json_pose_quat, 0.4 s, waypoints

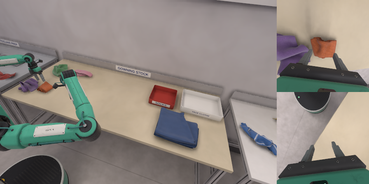R 469 -268 198, 1 0 -100, 59 81 1, 61. L 570 320 96, 2 -20 -98, 9 -98 20, 73. Base. Camera 12 -966 901, 70 35 -62, 49 -87 7
{"right": {"position": [0.469, -0.268, 0.198], "rotation": [0.002, 0.310, 0.951, 0.003], "gripper": 0.061}, "left": {"position": [0.570, 0.320, 0.096], "rotation": [0.099, 0.994, 0.047, 0.007], "gripper": 0.073}, "base": [0.000, 0.000, 0.000]}

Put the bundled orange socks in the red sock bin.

{"right": {"position": [0.469, -0.269, 0.198], "rotation": [0.001, 0.310, 0.951, 0.004]}, "left": {"position": [0.569, 0.297, 0.106], "rotation": [0.002, 0.999, 0.048, 0.004], "gripper": 0.089}}
